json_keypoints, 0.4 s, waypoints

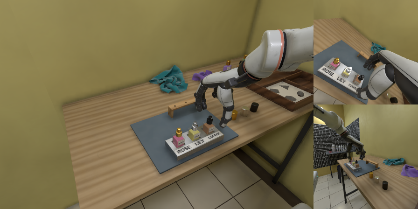R 490 -27 113, 0 -1 -100, 100 5 0, 83, tips 21 15 177, 33 118 178, 9 120 178, -14 57 94, -30 55 85. Camera 112 348 513, 75 -33 -58, -42 -91 -3
{"arm": {"points": [489.8, -25.7, 232.8, 438.7, -29.3, 112.6, 542.0, -23.8, 113.1], "thumb": [21.4, 14.8, 176.8], "index": [33.2, 118.4, 178.0], "middle": [8.6, 120.5, 178.0], "ring": [-14.1, 57.4, 93.9], "little": [-30.5, 55.4, 84.9]}}

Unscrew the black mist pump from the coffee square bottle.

{"arm": {"points": [490.2, -26.1, 228.3, 455.6, -27.8, 108.0, 526.7, -24.1, 108.6], "thumb": [21.4, 29.3, 176.8], "index": [33.3, 98.2, 178.0], "middle": [8.6, 100.4, 178.1], "ring": [-14.2, 57.1, 93.2], "little": [-30.1, 55.5, 84.5]}}
